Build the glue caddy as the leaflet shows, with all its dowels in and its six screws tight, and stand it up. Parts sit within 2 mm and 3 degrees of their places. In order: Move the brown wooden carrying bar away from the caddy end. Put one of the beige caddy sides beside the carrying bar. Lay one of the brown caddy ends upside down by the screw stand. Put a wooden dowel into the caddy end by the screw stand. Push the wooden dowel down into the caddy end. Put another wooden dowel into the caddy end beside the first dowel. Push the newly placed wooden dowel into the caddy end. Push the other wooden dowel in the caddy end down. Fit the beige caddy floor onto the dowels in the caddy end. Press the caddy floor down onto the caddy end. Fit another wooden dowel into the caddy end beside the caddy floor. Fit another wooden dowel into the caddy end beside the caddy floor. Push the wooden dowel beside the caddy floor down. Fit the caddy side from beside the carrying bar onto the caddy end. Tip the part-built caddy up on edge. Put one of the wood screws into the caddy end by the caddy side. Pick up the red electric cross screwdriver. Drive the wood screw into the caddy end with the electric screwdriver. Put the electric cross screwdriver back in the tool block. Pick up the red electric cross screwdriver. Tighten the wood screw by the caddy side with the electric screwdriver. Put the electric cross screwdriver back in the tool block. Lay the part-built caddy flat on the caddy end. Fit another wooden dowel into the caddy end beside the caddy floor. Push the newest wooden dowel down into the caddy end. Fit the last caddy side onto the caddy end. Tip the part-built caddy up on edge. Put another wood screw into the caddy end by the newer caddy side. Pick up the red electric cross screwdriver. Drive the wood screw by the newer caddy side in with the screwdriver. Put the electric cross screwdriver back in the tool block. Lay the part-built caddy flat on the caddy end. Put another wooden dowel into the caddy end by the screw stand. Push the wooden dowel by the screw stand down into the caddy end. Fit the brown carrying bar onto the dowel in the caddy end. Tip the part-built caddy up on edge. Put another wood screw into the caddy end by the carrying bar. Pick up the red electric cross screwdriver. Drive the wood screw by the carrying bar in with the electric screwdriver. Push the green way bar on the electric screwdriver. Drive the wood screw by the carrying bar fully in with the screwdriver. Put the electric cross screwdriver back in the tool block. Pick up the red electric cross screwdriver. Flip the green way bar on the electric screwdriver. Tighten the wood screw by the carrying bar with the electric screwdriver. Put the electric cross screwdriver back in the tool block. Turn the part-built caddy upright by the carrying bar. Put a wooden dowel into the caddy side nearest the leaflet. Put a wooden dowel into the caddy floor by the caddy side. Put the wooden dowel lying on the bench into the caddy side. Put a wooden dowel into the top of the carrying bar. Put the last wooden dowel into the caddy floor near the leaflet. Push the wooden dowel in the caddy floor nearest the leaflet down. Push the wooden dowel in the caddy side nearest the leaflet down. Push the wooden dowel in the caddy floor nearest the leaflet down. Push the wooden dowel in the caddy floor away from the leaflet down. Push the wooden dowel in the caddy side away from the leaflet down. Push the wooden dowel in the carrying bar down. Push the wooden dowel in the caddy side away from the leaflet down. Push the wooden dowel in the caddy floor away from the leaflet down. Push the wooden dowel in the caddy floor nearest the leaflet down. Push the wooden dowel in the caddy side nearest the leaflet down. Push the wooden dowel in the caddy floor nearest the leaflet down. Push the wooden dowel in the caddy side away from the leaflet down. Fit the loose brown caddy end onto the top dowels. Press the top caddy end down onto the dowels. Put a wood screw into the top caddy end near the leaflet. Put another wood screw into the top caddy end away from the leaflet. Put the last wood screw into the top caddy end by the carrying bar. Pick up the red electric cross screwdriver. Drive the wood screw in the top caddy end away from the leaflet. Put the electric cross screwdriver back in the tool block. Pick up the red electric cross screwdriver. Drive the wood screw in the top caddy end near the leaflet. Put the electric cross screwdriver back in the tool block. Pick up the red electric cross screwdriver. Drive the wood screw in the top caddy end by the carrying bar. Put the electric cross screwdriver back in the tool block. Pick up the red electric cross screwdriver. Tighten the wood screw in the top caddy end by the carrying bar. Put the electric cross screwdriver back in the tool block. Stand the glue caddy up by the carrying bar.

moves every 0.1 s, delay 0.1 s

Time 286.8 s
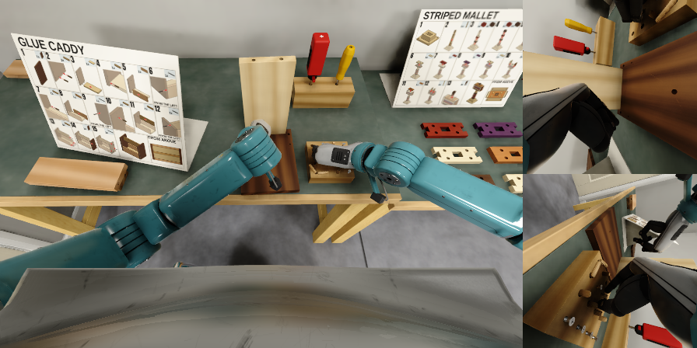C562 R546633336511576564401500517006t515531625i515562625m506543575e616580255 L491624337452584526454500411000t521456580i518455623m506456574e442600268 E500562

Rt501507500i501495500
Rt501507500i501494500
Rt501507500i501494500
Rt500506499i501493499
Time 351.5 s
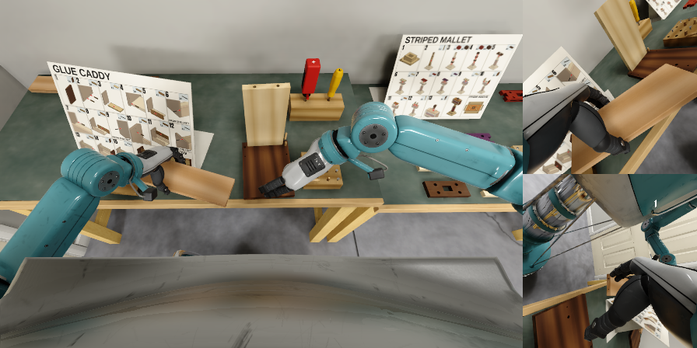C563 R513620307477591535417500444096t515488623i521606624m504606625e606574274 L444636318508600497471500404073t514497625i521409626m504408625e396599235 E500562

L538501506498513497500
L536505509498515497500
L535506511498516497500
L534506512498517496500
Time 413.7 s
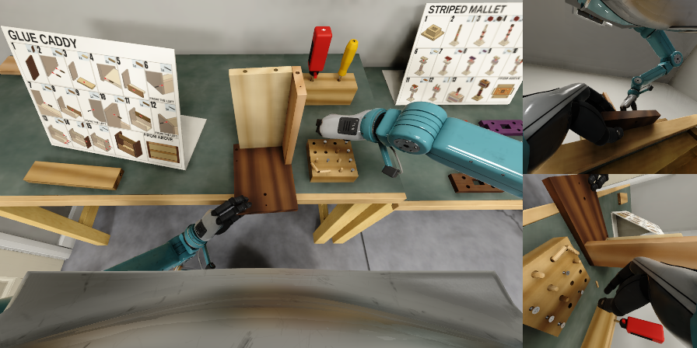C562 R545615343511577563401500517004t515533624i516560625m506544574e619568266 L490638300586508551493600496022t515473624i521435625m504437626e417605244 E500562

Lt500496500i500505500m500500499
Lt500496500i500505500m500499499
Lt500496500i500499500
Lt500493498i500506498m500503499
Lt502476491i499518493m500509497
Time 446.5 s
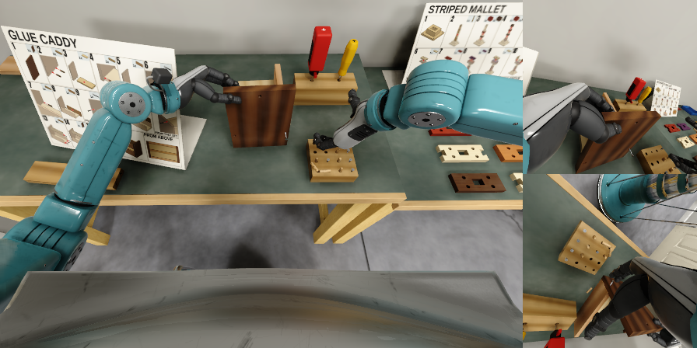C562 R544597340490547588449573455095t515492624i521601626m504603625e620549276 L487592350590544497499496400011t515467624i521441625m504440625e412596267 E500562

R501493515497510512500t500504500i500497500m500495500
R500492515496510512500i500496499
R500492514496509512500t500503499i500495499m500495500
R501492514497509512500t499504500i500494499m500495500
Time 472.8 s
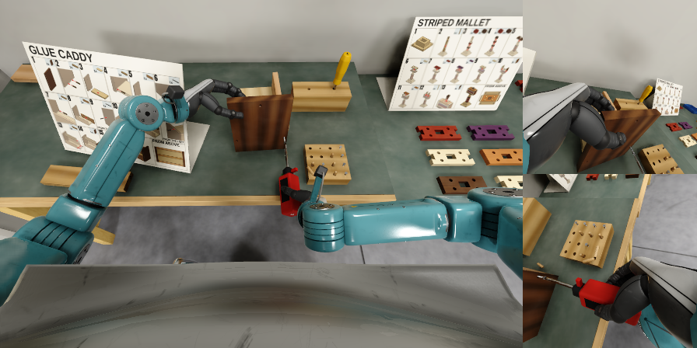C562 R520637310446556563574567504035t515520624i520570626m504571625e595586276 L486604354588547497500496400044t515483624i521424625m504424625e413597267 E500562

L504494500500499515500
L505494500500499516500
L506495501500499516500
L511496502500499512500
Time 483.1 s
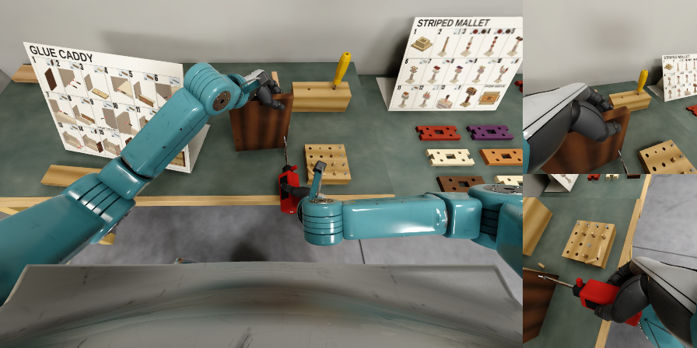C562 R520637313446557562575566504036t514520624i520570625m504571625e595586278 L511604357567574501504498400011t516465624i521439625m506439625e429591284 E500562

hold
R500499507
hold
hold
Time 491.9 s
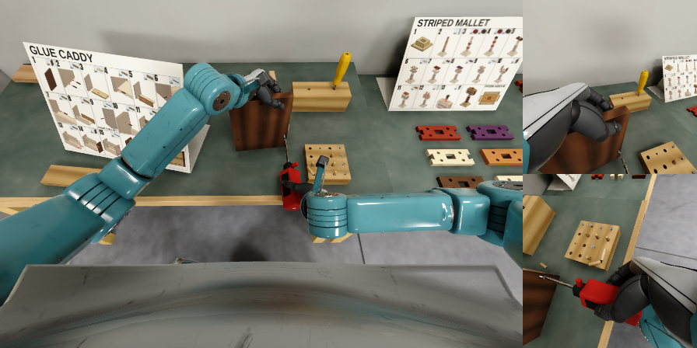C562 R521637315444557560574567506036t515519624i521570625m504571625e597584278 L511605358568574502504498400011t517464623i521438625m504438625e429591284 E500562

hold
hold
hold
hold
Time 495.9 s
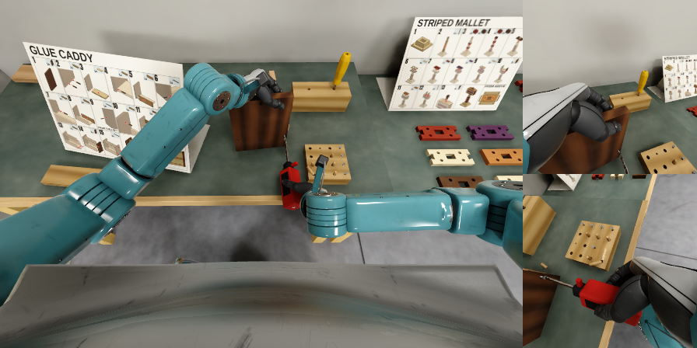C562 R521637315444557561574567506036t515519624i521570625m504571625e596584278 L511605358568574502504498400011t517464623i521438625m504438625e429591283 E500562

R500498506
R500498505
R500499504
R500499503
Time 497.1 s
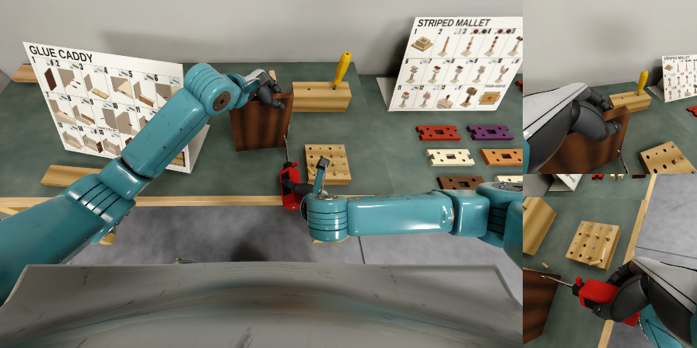C562 R521637314444556561574567506035t518519625i521570625m504570626e597584277 L511605357568574501504498400011t517464624i521438625m504439625e429591283 E500562

R502500501499500500500
R503500502 L501511497
R503499503500500500500 L501512497
R502499503500499500500
R502500503 L501512498
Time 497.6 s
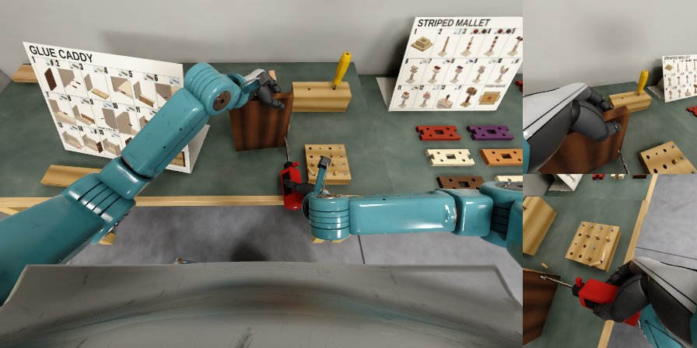C562 R522637315444556561574567507035t517519625i521570625m504570626e598583277 L511605358568574501504498400011t517464624i521438625m504439625e429591283 E500562

R502500504
R502500504500500500500t506533490m501490497 L501512498
R502499505
R502499505500499501500 L501512498
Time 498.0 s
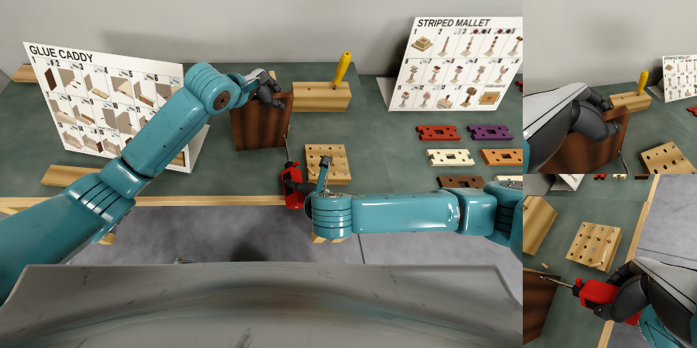C562 R523637315443557560574566508036t516519624i521570625m504570626e599583277 L511605358568574501504498400011t517465624i521438625m504439625e430591284 E500562

R502499506 L501512499
hold
hold
hold
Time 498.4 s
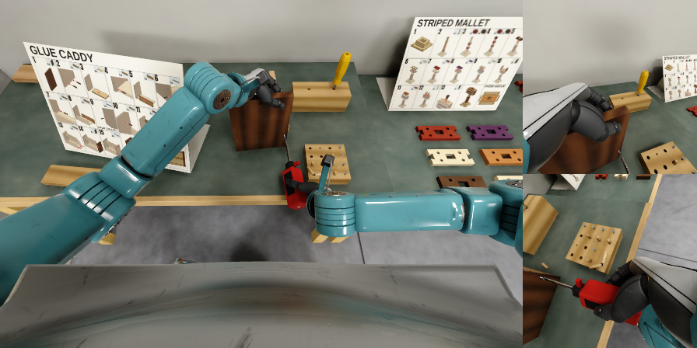C562 R523637316442557559574567509035t515520624i520570625m504570626e600582278 L511605358568574501504498400011t517465624i521438625m504439625e430591284 E500562

Rt508545482i499470488m500485495
Rt509548478i499467486m500484494
Rt509549478m500483494
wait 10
R499499505500501504500t509545481i499469487m501484494
R500500505499501509500t508542483i499471489m501486495
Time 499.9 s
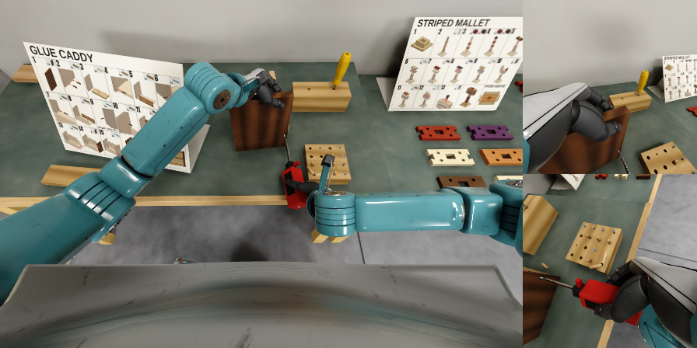C562 R523637316442556559574567509035t515520624i521570625m504571626e600582278 L511605358568574501504498400011t517465624i521438625m504439625e430591284 E500562

R501501505499500513500t509540485i500473490
R501501505499500515500t509539486i501475491m500487496
R500500505498500517500t509538487
R501500505498500517500t509537487m500487496
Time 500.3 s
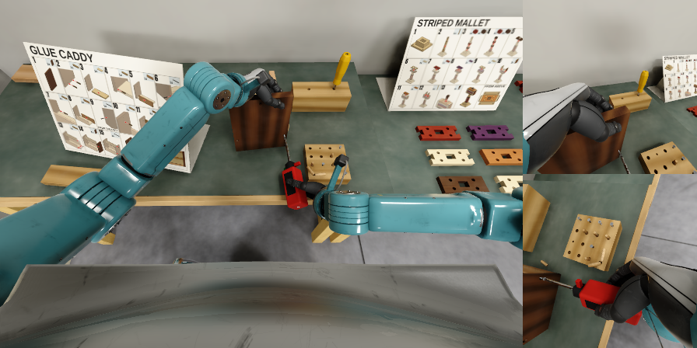C562 R523637316431545557558581506035t514520624i520570625m504571625e607579273 L511605358568574501504498400011t517465624i521438625m504439625e430591284 E500562

R501500505499501515500i499476492
R500500506499501512500t509536488m501488496
hold
R500499505500500503500i501477492
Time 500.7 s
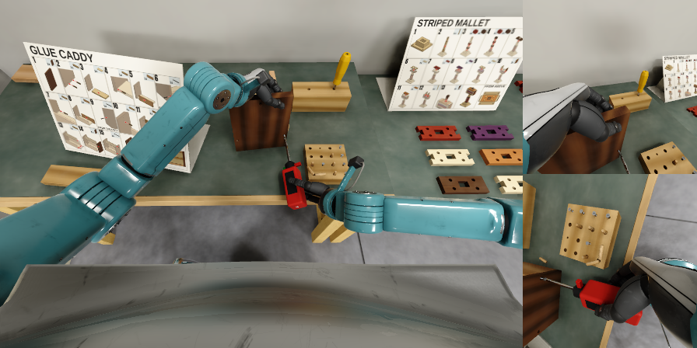C562 R523637316425535557545589504035t514520624i519570625m504571625e611578269 L511605358568574501504498400011t517465624i521438625m504439625e430591284 E500562

hold
hold
R498498505501500497500
R498498505502500493500
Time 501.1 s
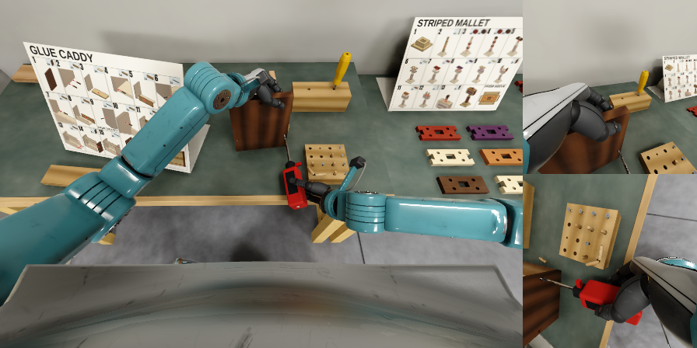C562 R524637316425535557545589504035t514520624i520570625m505571625e611577269 L511605358568574501504498400011t517465624i521438625m504439625e430591284 E500562

R498497505502500489500e488507508
R498497505502501486500
R497497505502501485500
R497497505502500485500
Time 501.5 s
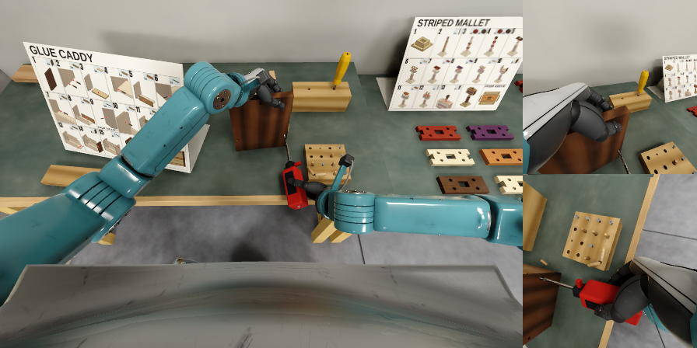C562 R523637316434548558563578507035t515520624i520570625m505571625e605580273 L511605358568574501504498400011t517465624i521438625m504439625e430591284 E500562

R498497505502500487500
R498498505502501490500
R499498505502501494500
hold
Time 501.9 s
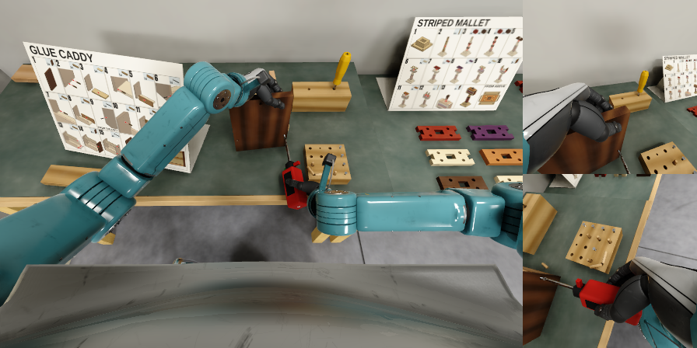C562 R523637316442556559574567508035t515520624i520570625m505571625e600582277 L511605358568574501504498400011t517465624i521438625m504439625e430591284 E500562

R499499505
R499499505500500501500
R499499505
hold
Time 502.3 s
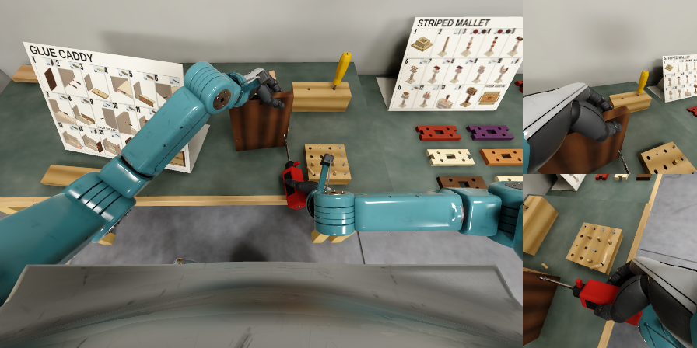C562 R523637316442557559574566508035t515520624i520570625m505571625e600582277 L511605358568574501504498400011t517465624i521438625m504439625e430591284 E500562

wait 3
R499499506
hold
hold
R499498507
hold
hold
R499499508
hold
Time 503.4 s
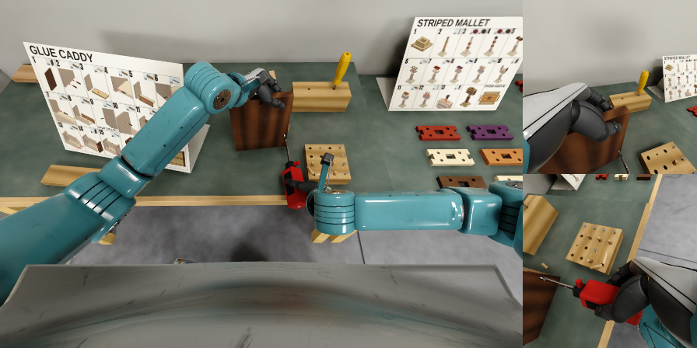C562 R523637316442557558574566508035t514520624i520570625m505571625e600582277 L511605358568574501504498400011t517465624i521438625m504439625e430591284 E500562

Rt510535488i500477493m500488496
hold
hold
hold
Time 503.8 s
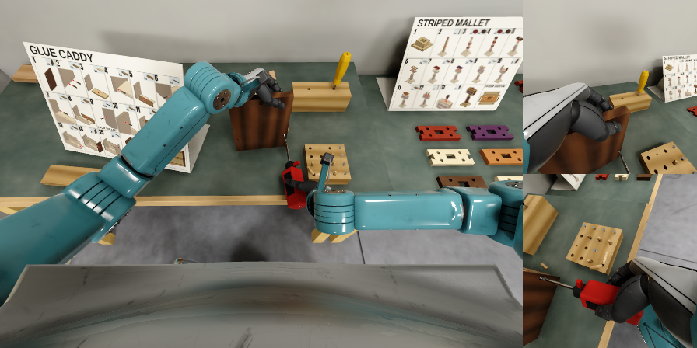C562 R523637316443557558575566508035t514520624i519570625m504571625e600582277 L511605358568574501504498400011t517465624i521438625m504439625e430591284 E500562

R498498507
hold
hold
hold
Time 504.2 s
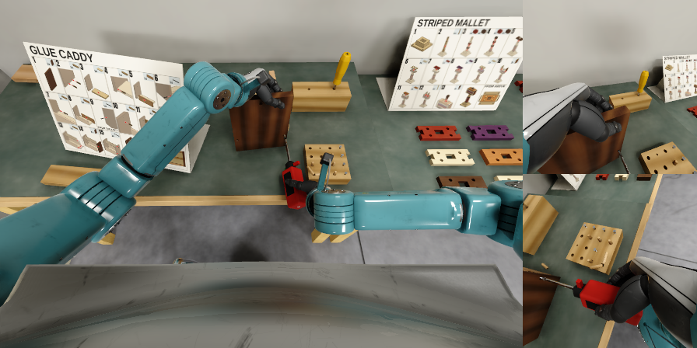C562 R523637316443557558575566508035t514520624i519570625m504571625e599582277 L511605358568574501504498400011t517465624i521438625m504439625e430591284 E500562

hold
R499498506
R500498505501501500500
R499498504502501496500
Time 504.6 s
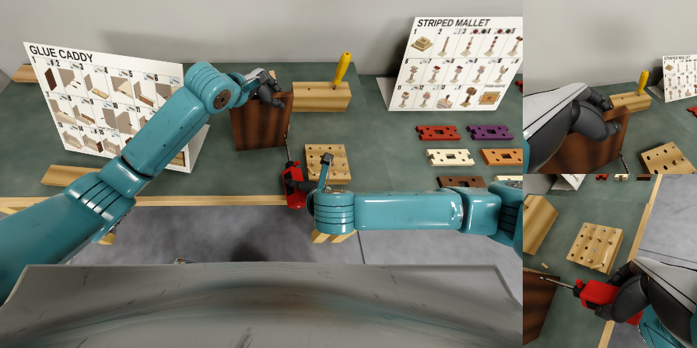C562 R523637316443557559575566508035t514520624i519570625m504571625e599582277 L511605358568574501504498400011t517465624i521438625m504439625e430591284 E500562

R498498504502500493500e487499512
R499499505500500500500e497493510
R500501505499500511500e512490499
R501501505498501517500
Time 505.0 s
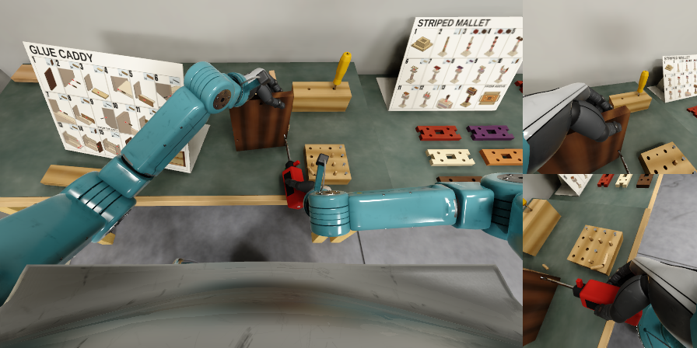C562 R523637316444558559576564509035t515520624i519570625m504571625e598581280 L511604358568574501504498400011t517465624i521438625m504439625e430591284 E500562

R501501505498501519500
R501501505498500519500
R501501505498500518500
R501501505498500517500
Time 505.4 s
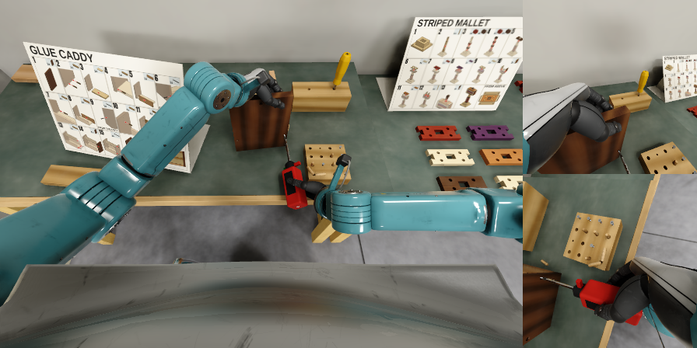C562 R523637316430542557555583506036t515520624i519570625m504571625e608577273 L511605358568574501504498400011t517465624i521438625m504439625e430591284 E500562

R501501505498500515500
R500499505500501504500
R499498506501501493500
R497497506502500486500
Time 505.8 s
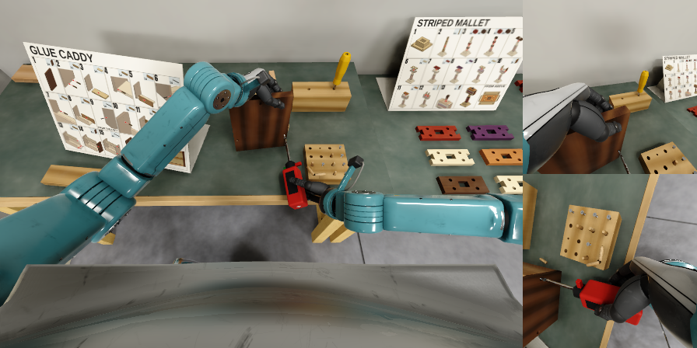C562 R523637316427537557548587505035t515520624i519570625m504571625e611576271 L511605358568574501504498400011t517465624i521438625m504439625e430591284 E500562

R498497506503500484500
R497496505503501483500
R497496505502501483500
R497496505502501483500
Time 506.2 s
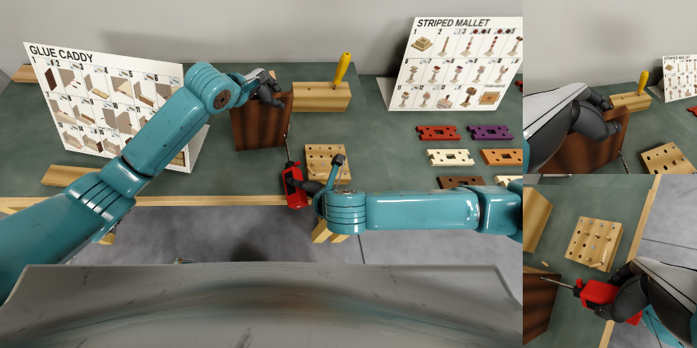C562 R523637316439554558570571508035t516520624i519570625m504571625e602579278 L511605358568574501504498400011t517465624i521438625m504439625e430591284 E500562

R498497505502501485500
R499499505501500497500
R500500506499500510500
R501501506499501517500
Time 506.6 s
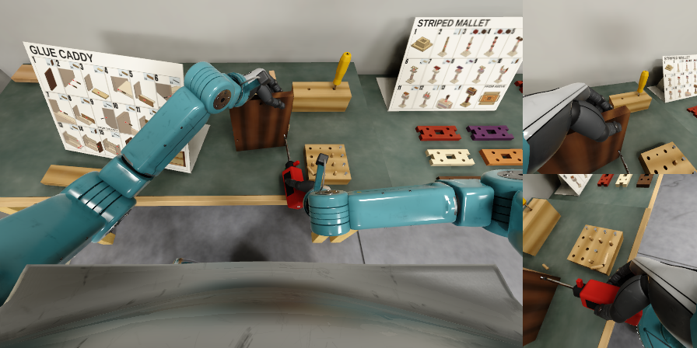C562 R523637316442557558575566509035t515520624i519570625m504571625e599580280 L511605358568574501504498400011t517465624i521438625m504439625e430591284 E500562

R501500505498501519500
R501500505498500519500
R501501505498500518500
R501501505498501518500
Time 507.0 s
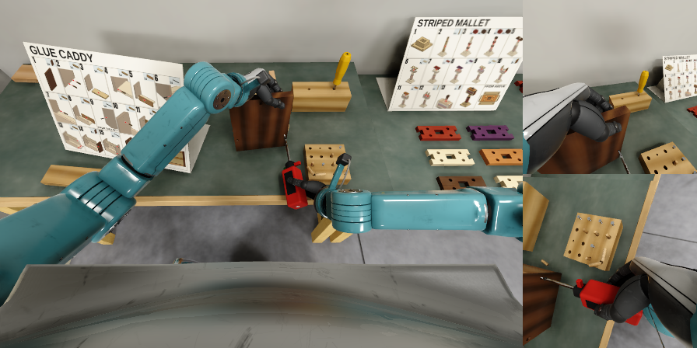C562 R523637316430543557555583506035t515520624i519570625m504571625e608577274 L511605358568574501504498400011t517465624i521438625m504439625e430591284 E500562

R500500505499501515500
R500499505500500504500
R499498505501500492500
R497497505502500486500
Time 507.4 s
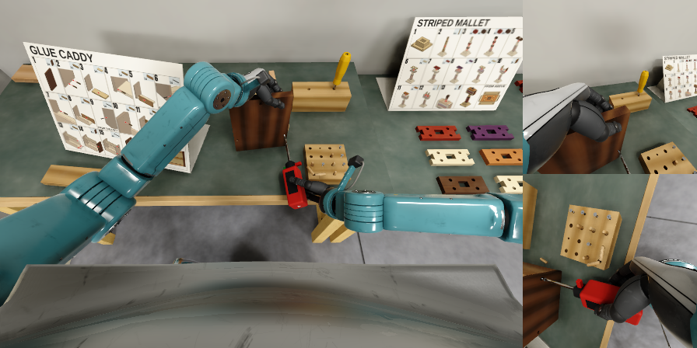C562 R523637316427537557548587505035t516520624i519570625m504571625e611576271 L511605359568574501504498400011t517465624i521438625m504439625e430591284 E500562

R497497505503500484500
R498497505503501483500
R497497505502501483500
R497497505502501483500t507534489
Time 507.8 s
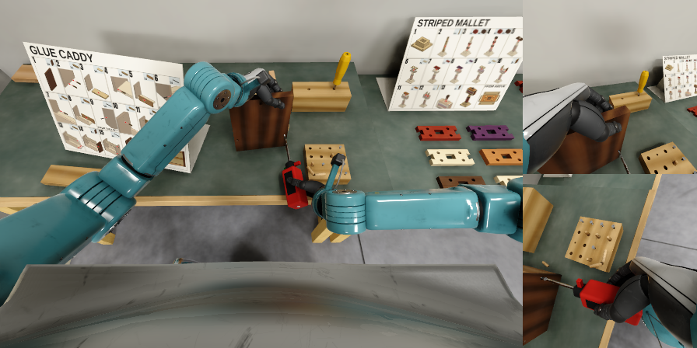C562 R523637316439554558570571508035t516520624i519570625m504571625e601579279 L511605358568574501504498400011t517465624i521438625m504439625e430591284 E500562

R498497505502500485500
R499499505501500497500
R500500505499501510500
R501500505499501517500
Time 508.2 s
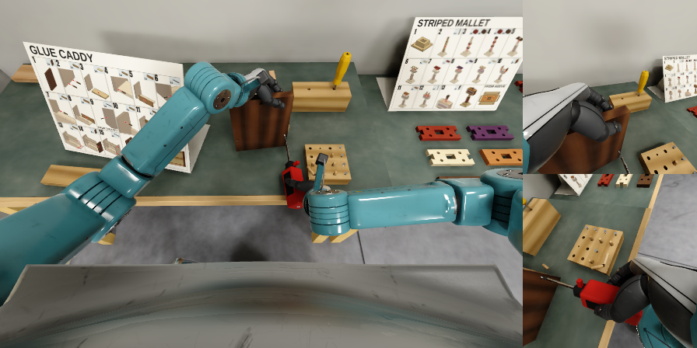C562 R523637316443557559575566508036t515520624i519570625m504571625e599580280 L511605358568574501504498400011t517465624i521438625m504439625e430591284 E500562

R501500505499500519500
R501501505498500519500
R501500505498500518500
R500499504499500512500
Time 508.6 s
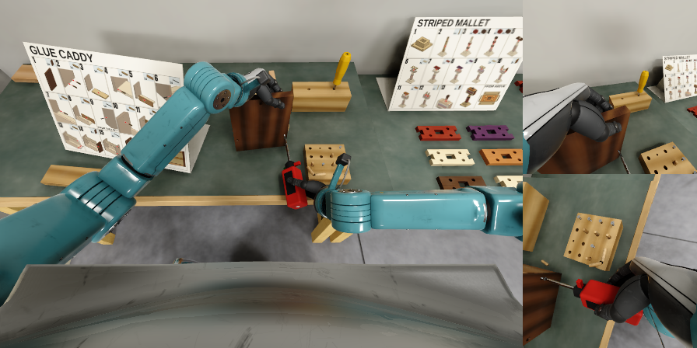C562 R523637316430543557555583506036t515520624i519570625m504571625e608577274 L511605358568574501504498400011t517465624i521438625m504439625e430591284 E500562

hold
R499499504
hold
R499499505500501502500
R499500505499501507500t506534489m500487496
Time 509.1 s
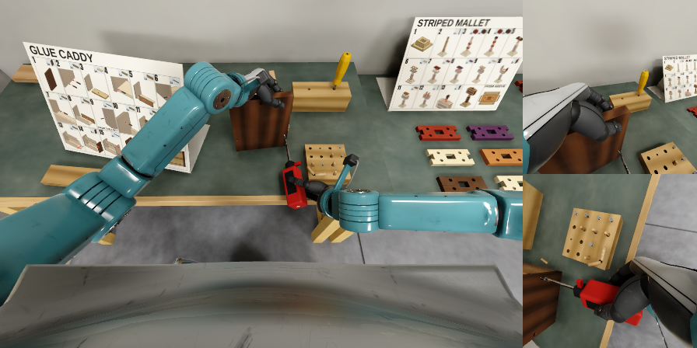C562 R523637316428540557552585506036t516520624i519570625m504571625e609577273 L511605358568574501504498400011t517465624i521438625m504439625e430591284 E500562

R500500505499500511500
R500499505501500503500
R499497504502500493500
R497497504502500486500
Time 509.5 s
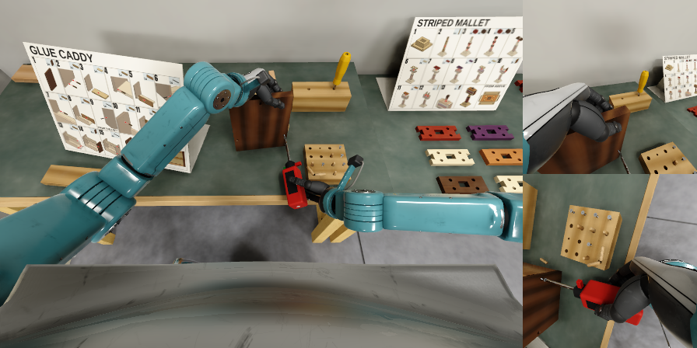C562 R523637316428539557550586506035t516520624i519570625m504571625e609576273 L511605359568574501504498400011t517465624i521438625m504439625e430591284 E500562

R498497504502500484500
R498497504503500483500
R497497504503500483500
R497497504503501483500
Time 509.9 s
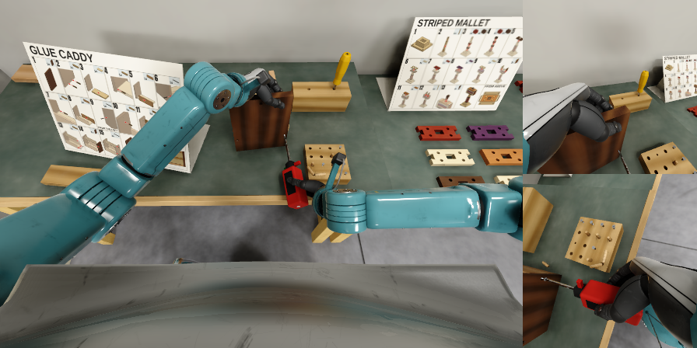C562 R523637316437552558568573508036t515520624i519570625m504571625e604578277 L511605358568574501504498400011t517465624i521438625m504439625e430591284 E500562

R497497504502501485500
R498498505501500497500
R499500505499500510500
R501501504498501517500
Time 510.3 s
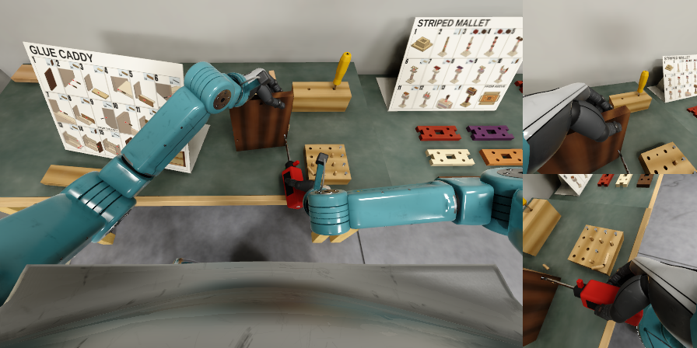C562 R523637316444558559576564509036t515520624i519570625m504571625e597580282 L511605358568574501504498400011t517465624i521438625m504439625e430591284 E500562

R501501504498500519500
R500501504499500519500
R500501504499500518500 Lt504457474
R500500504498500518500
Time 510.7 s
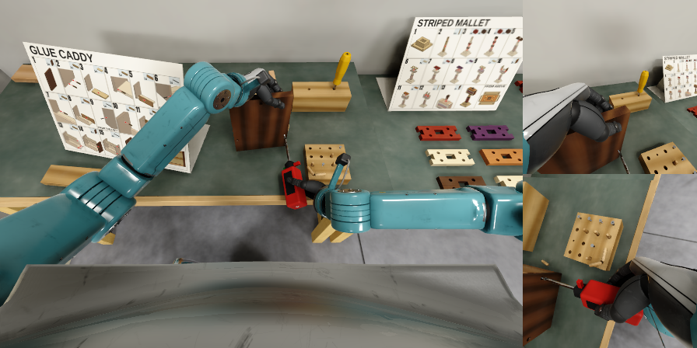C562 R523637316430542557555583506036t515520624i519570625m504571625e607577274 L511605358568574501504498400011t517465624i521438625m504439625e430591284 E500562

R500500504498500515500
R500498504500500504500
R499497504502500493500
R498497504502500486500e486507510
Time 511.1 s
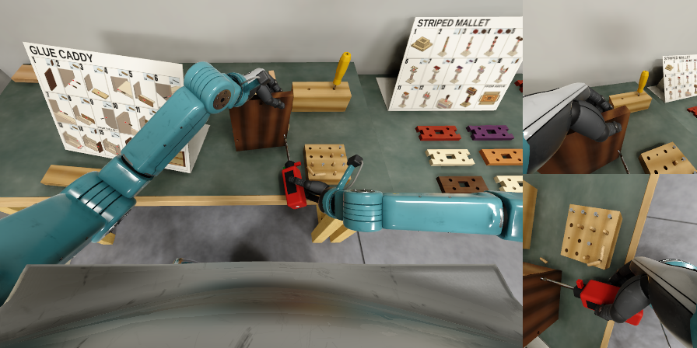C562 R523637316428539557550586505036t516520624i519570625m504571625e609576273 L511605358568574501504498400011t517465624i521438625m504439625e430591284 E500562

R498497504503500484500t505534489i501477493e482509513
R498497504503500483500e479508515
R497497504503500483500
R497497504503500483500
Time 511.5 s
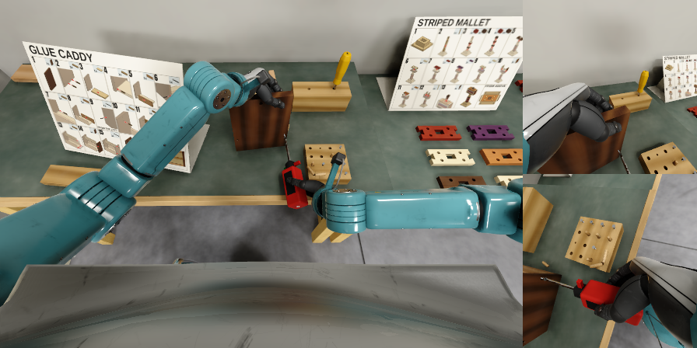C562 R523637316437552558568573508036t515520624i520570625m504571625e604579277 L511604358568574501504498400011t517465624i521438625m504439625e430591284 E500562

R497497504502501485500
R499498504501501497500
R500500504499500510500
R501501504499500517500
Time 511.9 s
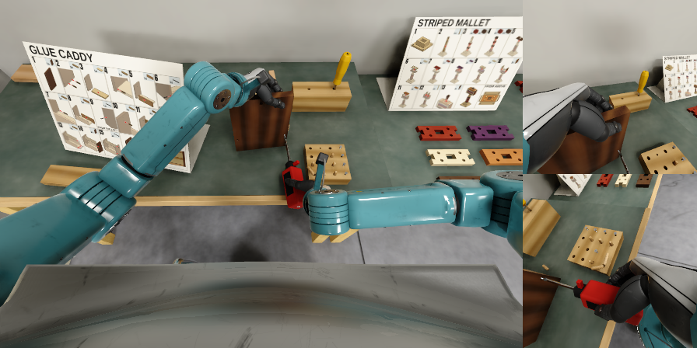C562 R523637316443557559575566508036t514520624i520570625m504571625e599580280 L511604358568574501504498400011t517465624i521438625m504439625e430591284 E500562

R500500504499500519500
R500500503498500519500
R500500503498500519500
R500500504499500518500
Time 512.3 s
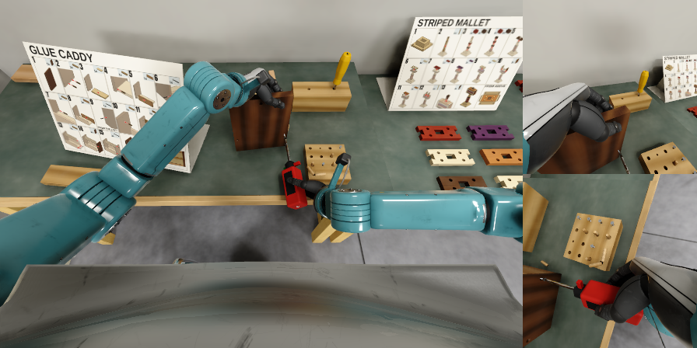C562 R523637316430542558555583505036t514520624i520570625m504571625e608578273 L511604358568574501504498400011t517465624i521438625m504439625e430591284 E500562

R500500504499499514500
R500499504500499503500
R499497504502500492500
R497496504503500486500
